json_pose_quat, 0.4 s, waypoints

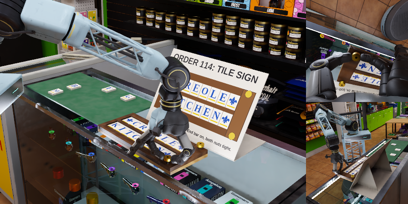R 777 -177 40, -4 1 -100, -91 40 4, 20, tips 0 -25 158, 30 111 168, 0 18 160, -30 112 167. Camera 817 -1238 678, -7 92 -39, 100 8 1
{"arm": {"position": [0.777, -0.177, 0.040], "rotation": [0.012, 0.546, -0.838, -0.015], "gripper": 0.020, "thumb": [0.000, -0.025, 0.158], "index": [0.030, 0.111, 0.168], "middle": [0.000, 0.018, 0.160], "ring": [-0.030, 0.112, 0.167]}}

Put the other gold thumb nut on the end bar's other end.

{"arm": {"position": [0.777, -0.177, 0.036], "gripper": 0.006, "thumb": [0.000, -0.024, 0.157], "middle": [0.000, 0.015, 0.159], "ring": [-0.030, 0.111, 0.167]}}
